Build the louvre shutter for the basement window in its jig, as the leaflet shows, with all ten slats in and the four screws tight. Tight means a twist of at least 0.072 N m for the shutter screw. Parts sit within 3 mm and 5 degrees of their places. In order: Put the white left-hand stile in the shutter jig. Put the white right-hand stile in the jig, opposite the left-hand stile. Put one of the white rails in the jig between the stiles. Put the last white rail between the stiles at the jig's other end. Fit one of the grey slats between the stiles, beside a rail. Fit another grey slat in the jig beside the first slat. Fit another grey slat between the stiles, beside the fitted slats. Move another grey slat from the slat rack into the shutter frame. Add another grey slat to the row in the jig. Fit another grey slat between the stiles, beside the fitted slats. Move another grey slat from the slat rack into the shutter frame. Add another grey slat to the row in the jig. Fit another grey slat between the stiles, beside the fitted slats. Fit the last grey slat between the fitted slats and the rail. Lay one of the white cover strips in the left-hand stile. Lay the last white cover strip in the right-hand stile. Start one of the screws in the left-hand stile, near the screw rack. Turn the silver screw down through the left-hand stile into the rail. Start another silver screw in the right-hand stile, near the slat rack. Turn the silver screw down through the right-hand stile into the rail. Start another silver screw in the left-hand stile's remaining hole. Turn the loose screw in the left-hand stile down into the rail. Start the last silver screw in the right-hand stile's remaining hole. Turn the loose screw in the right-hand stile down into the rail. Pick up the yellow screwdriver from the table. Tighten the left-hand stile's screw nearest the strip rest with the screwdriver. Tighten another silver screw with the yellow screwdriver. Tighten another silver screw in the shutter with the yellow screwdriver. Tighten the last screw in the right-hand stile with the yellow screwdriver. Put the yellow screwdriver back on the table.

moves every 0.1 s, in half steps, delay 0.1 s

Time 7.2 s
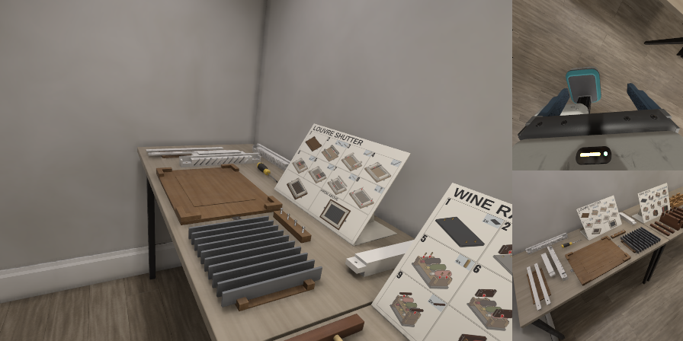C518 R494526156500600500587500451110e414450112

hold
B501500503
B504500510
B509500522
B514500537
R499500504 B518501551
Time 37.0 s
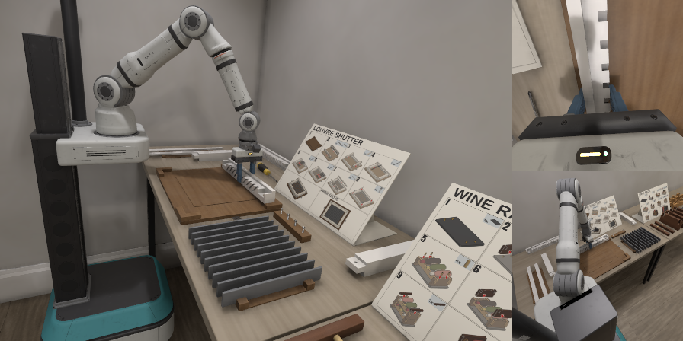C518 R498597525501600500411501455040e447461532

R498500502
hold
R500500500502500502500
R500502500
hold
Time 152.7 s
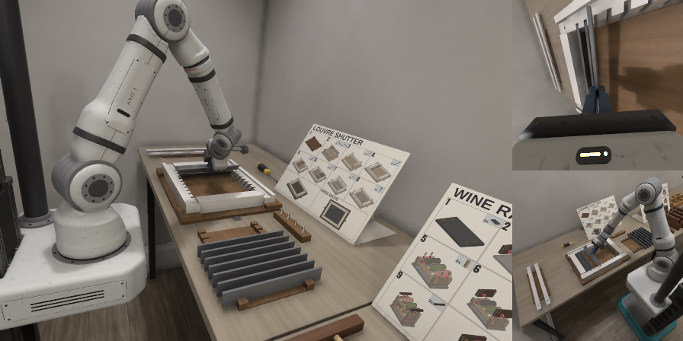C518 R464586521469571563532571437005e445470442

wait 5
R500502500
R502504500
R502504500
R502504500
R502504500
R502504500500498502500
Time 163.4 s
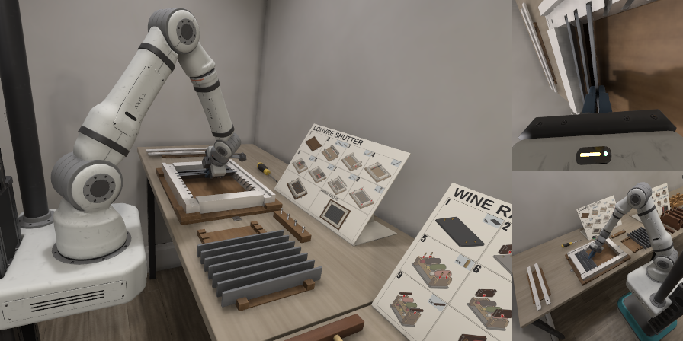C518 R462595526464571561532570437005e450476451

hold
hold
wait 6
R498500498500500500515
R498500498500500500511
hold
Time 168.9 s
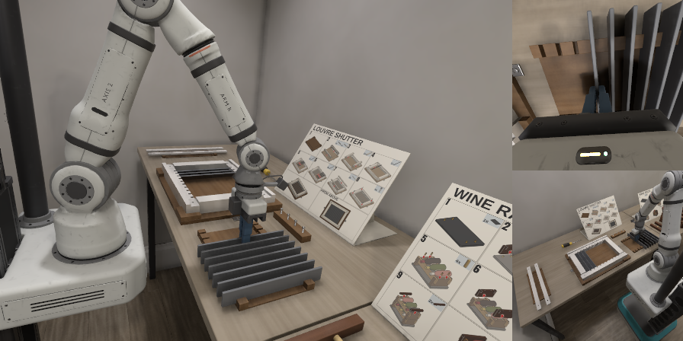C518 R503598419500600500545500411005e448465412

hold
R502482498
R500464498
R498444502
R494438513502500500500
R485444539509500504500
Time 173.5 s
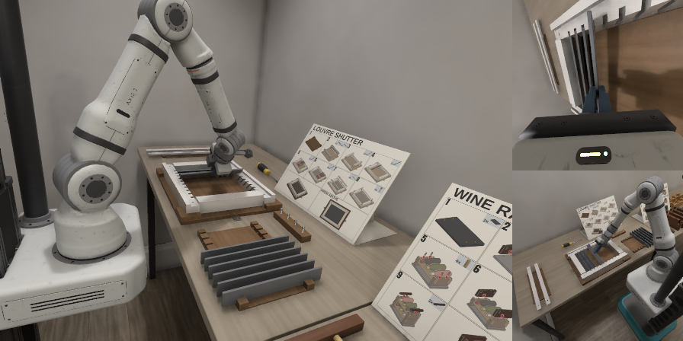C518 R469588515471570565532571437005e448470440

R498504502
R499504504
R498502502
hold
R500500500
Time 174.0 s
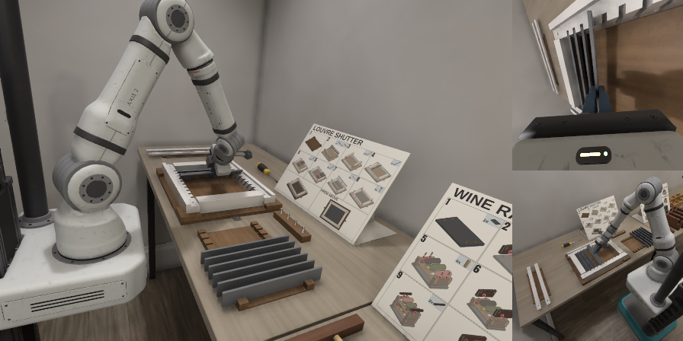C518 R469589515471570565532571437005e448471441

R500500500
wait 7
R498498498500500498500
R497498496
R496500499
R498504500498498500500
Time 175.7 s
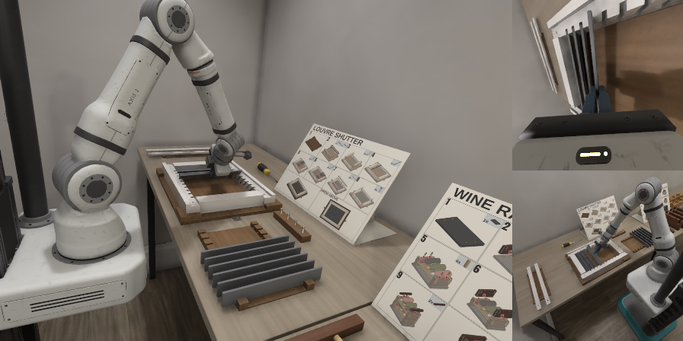C518 R468590516471571564532571437005e448471441

R499506504
R498504502500498500500
R498504502500498500500
hold
hold
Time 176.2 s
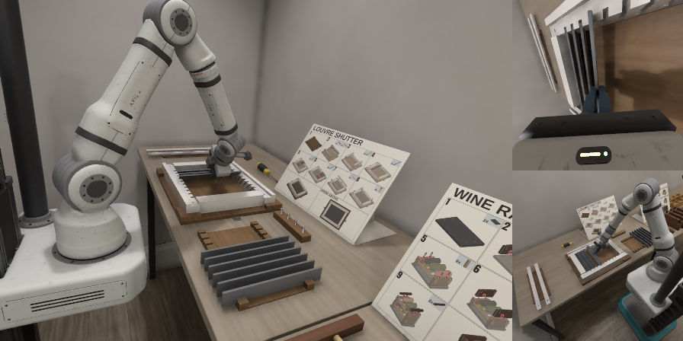C518 R468591517468571563532571437005e449472443

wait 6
R500502500
R499504504
R497506507
R497508507
R497506507
R497506507500498500500
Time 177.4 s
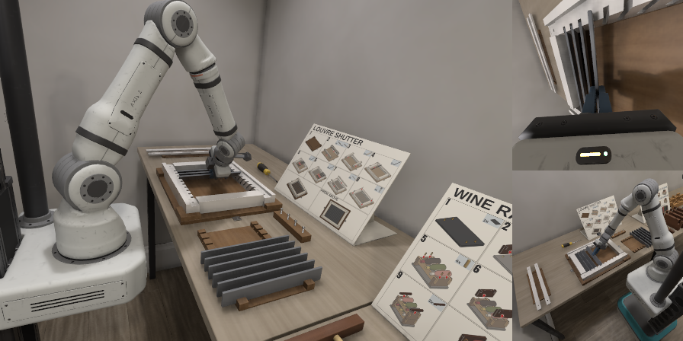C518 R467592518468571563532571437005e450473444

R497506507
R497506507
R497506507
R497506507
R497506507
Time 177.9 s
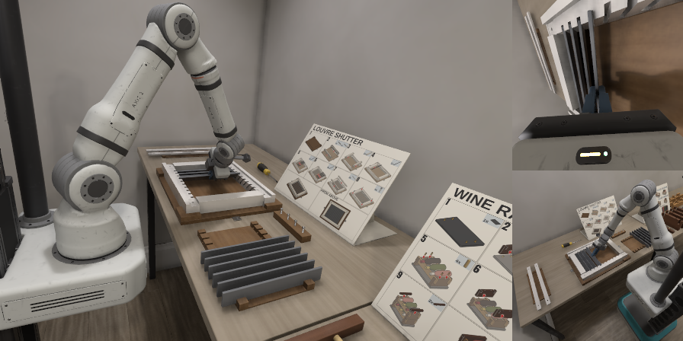C518 R467594519468571563532571437005e450474446

R497506505
R497506505
R497508505
R497508507
hold
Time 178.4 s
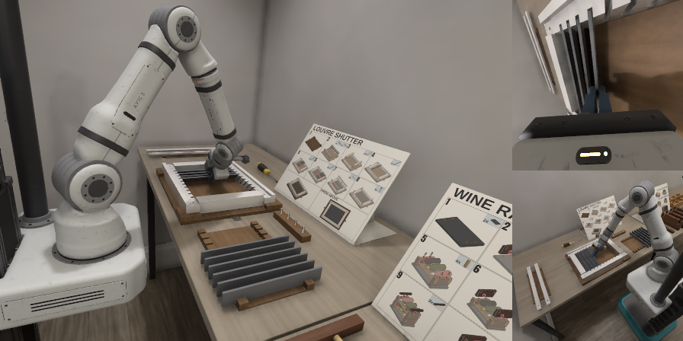C518 R466595521468571563532571437005e451475447

hold
hold
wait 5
R500500498500500500514
R500500498500500500511
hold
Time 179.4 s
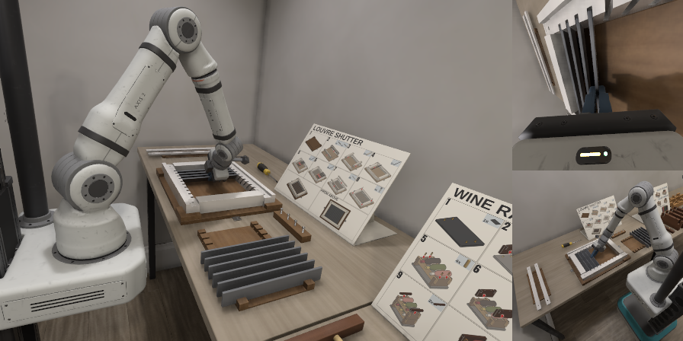C518 R466596521468571563532571437006e451475448

hold
hold
hold
R504486491
R513474479500500498500
R521464458495500497500
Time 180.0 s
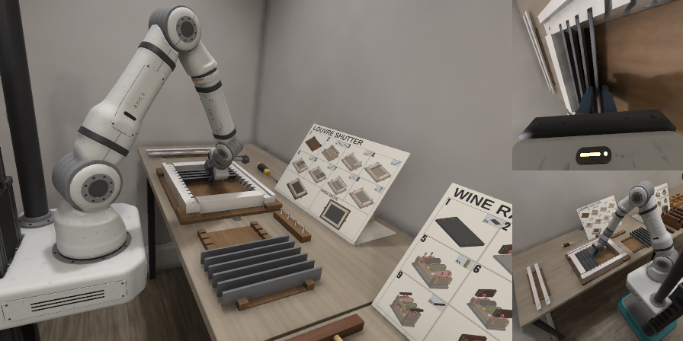C518 R466594520468571563532571437016e451475447

R526466440491500496500
R531470423487500494500
R533476413484500493500
R536480406482500491500
R536482404480500489500
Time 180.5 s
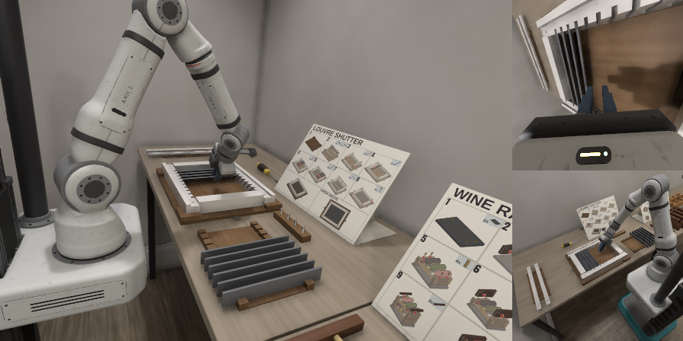C518 R473587504471577557535564431016e446468434

R536480406480500489500
R536480406480500489500
R537484402480500489500
R539486400480500489500
R537488402480500491500
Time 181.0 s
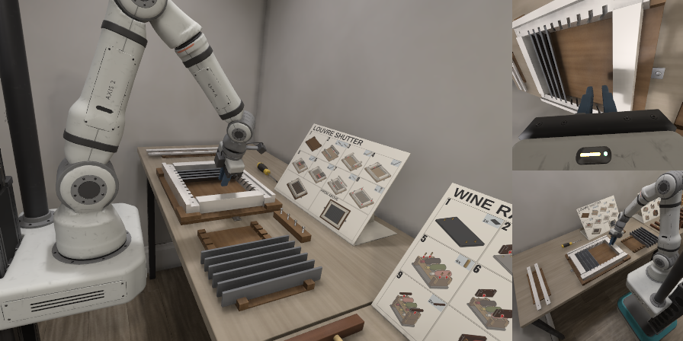C518 R482582480479588543540548422016e439463422

R537492404480500489500
R539496403480500489500
R539500401480500489500
R539506400480500489500
R537508400478500490500
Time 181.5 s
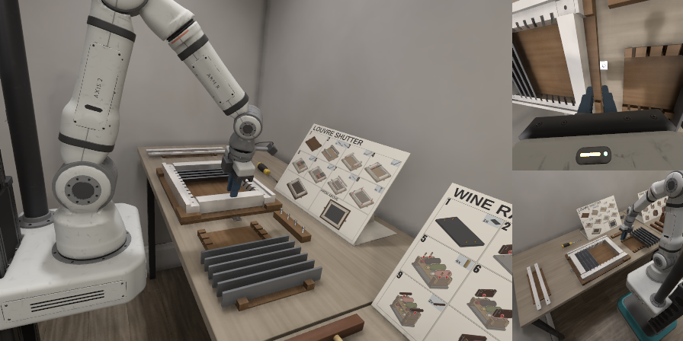C518 R492580451487596526543529415016e435461415

R539508400478500490500
R541510399480500489500
R539510400480502489500
R535512400480500489500
R533520413482500491500
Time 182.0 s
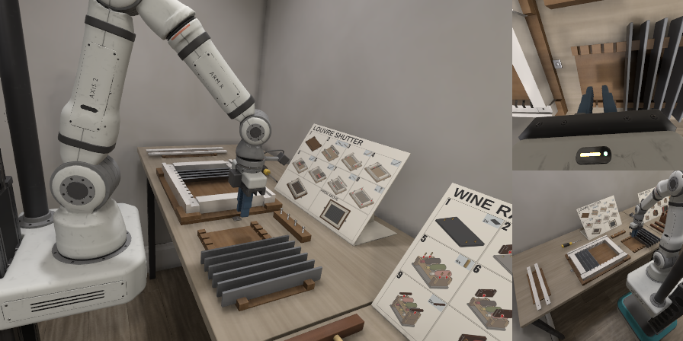C518 R500582428495599511544512411016e436461411

R530534428484500493500
R520550456489500494500
R511558480
R503552493
R502540498
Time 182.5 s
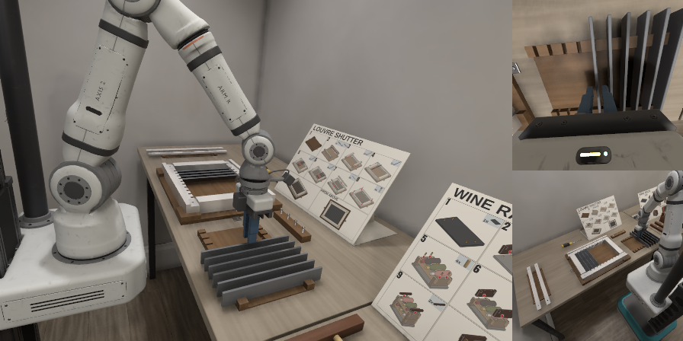C518 R506593412500600500545500411016e444463409

R500522500
hold
hold
hold
R500500500500500500484
hold
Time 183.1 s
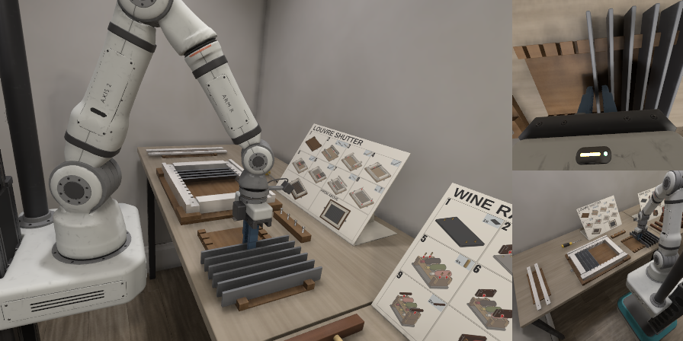C518 R506597412501600500545500411016e449465409

hold
hold
hold
hold
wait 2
R500484498
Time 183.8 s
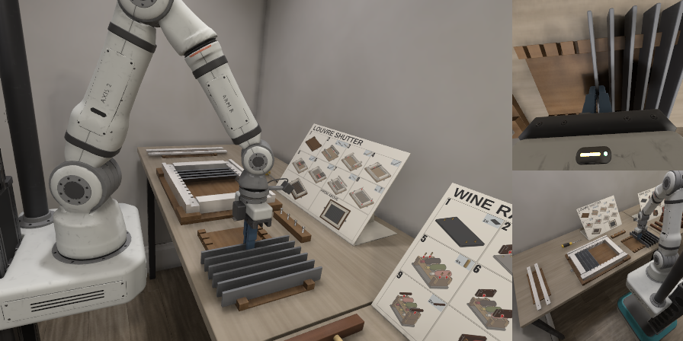C518 R506598412501600500545500411005e449465409

R500464500
R499446504
R497438515502500502500
R487446539507500505500
R477458563514500508500
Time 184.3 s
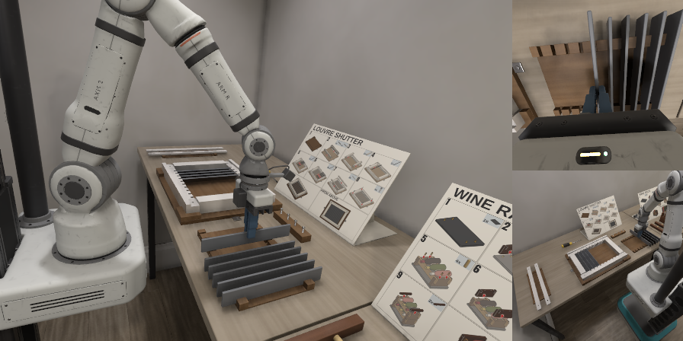C518 R506588414501600501545500411005e441462409

R470472583518500509500
R466482592522500508500
R465486598522500510500
R465486598522502510500
R463486598522502510500
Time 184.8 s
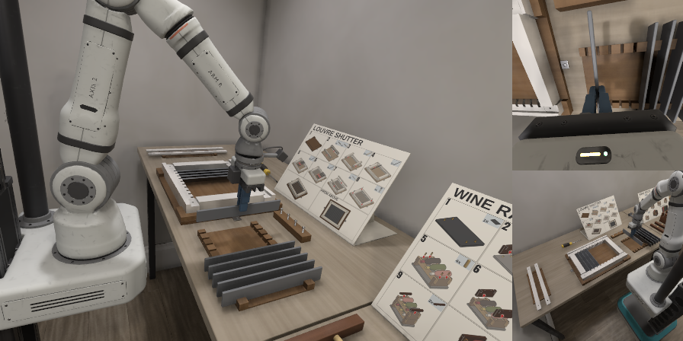C518 R499581434494599515544516412005e434461411

R461488597524500510500
R463490596524500512500
R464494596524500512500
R464498596522502510500
R464502596522502510500
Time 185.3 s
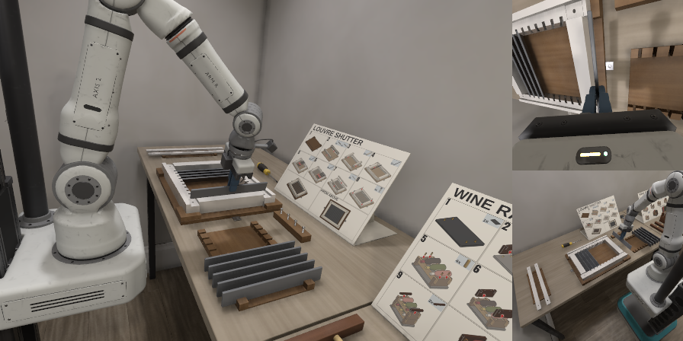C518 R490578459485593534541537417005e434461415

R464504596522500510500
R464506596524500510500
R464506596524502510500
R464508596522502510500
R466510595522502510500
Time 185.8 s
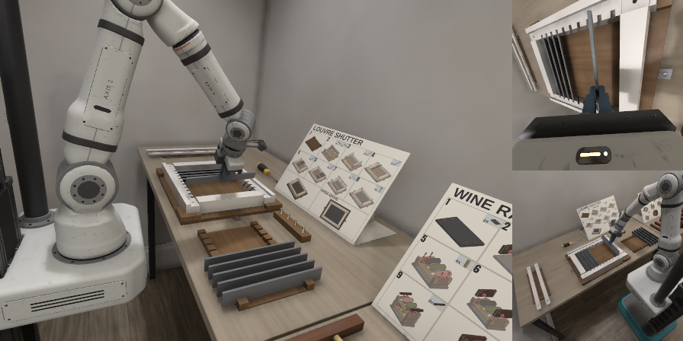C518 R480579484478583551537555425005e438463421

R466512592522500510500
R469518577518500507500
R478524557513502506500
R486530535
R493530518
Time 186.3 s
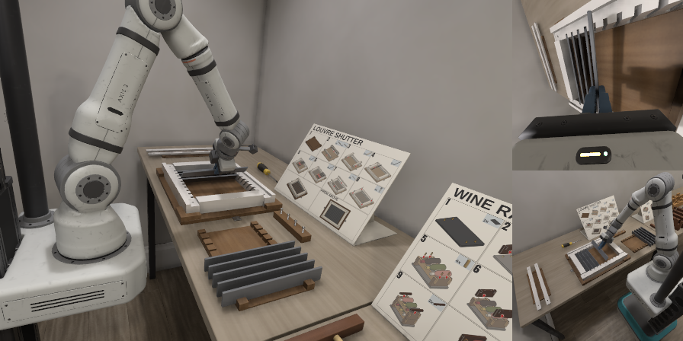C518 R473583505473572564532569435005e444467432

R497520505
R500508500
hold
R500500500
hold
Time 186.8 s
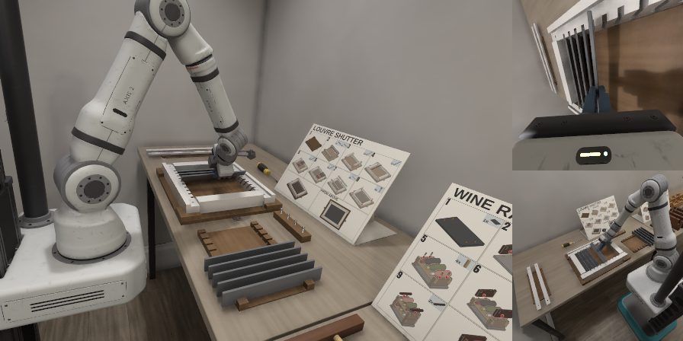C518 R472587508473571565531570436005e447469435

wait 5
R500500500502498500500
R502498502
R502500502502498502500
R500504500
R498506500
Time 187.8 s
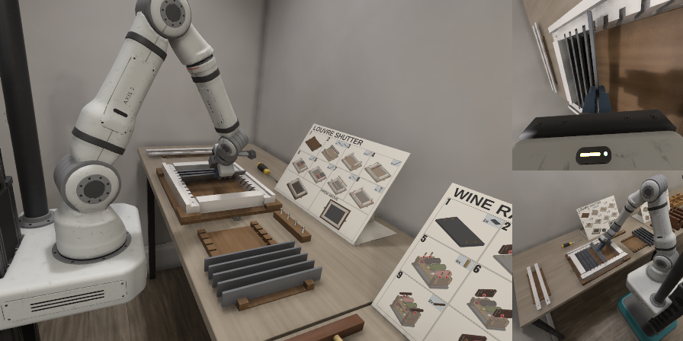C518 R472587508472571565532571437005e448469436

R498506500
R498504502
R498504502
R499504504
R497504505
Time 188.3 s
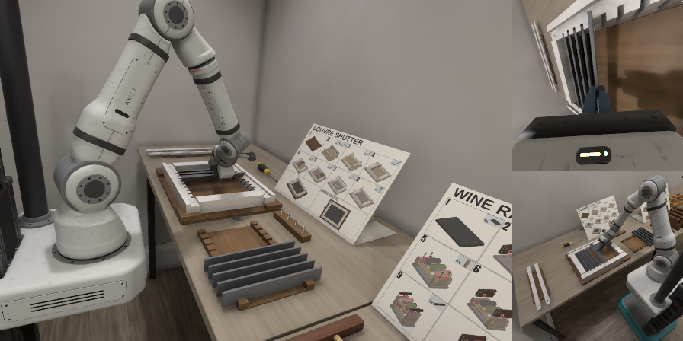C518 R472588508471570565532571437005e449470437

hold
hold
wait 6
R500500500500500498500
hold
R498500498
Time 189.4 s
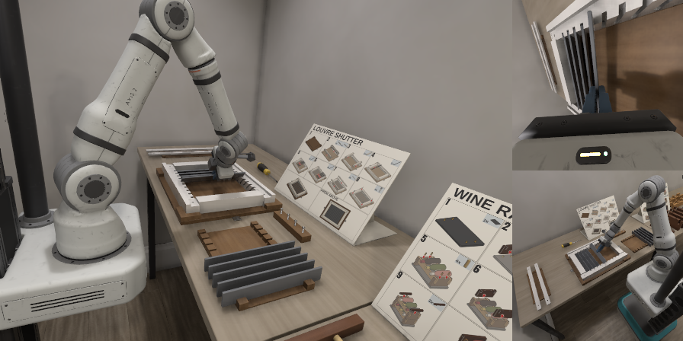C518 R472589509472570565532571437005e449470437

R498502500
R498504500
R498504502498498500500
R498504502
R498504502498496500500
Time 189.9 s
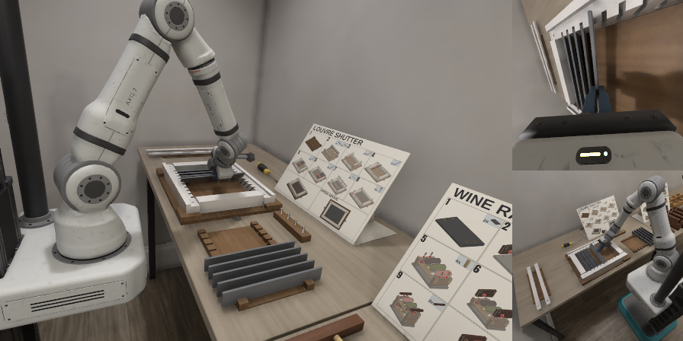C518 R471589509472571565532571437005e449470437

R498506502
R498504502500498500500
R500504502500498500500
R499504504
R499504504
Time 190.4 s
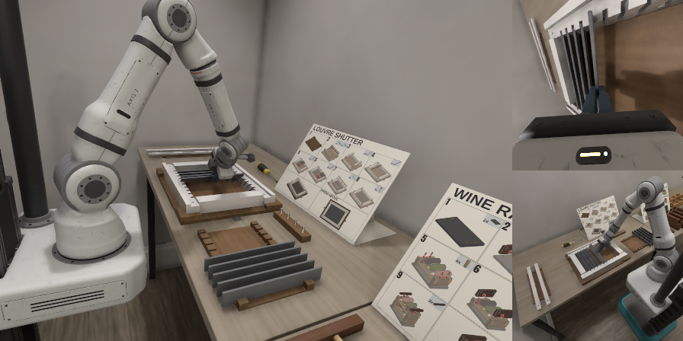C518 R471590510470571564532571437005e450471439

R500502502
R502500500500500500500
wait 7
R500502500
R498502502498498500500
R497506505
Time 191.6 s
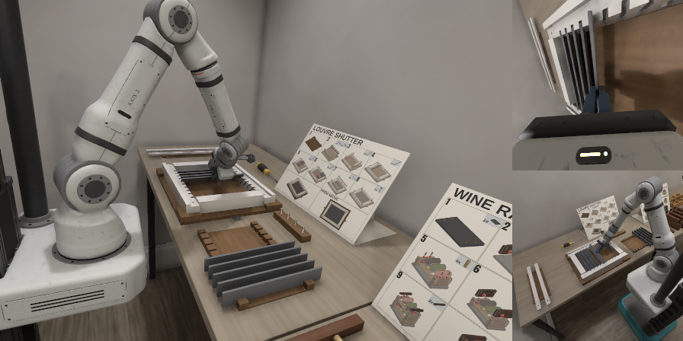C518 R471591510469571564532571437005e451471439

R495508507
R495508507
R497506507
R497506507
R497506505
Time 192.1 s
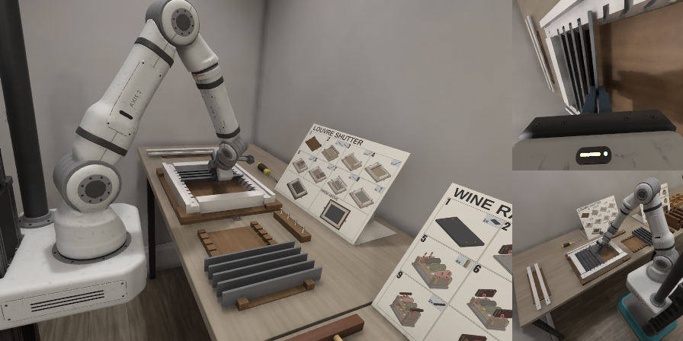C518 R470592512469571563532570437005e451472441

R497506505
R497506505
R497508507
R497508507
R497508505
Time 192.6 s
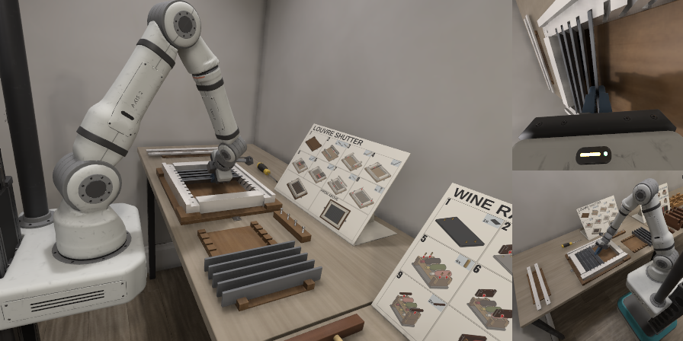C518 R469594513469571563532570437005e452473443

R497506505
R497506505500498498500
hold
hold
hold
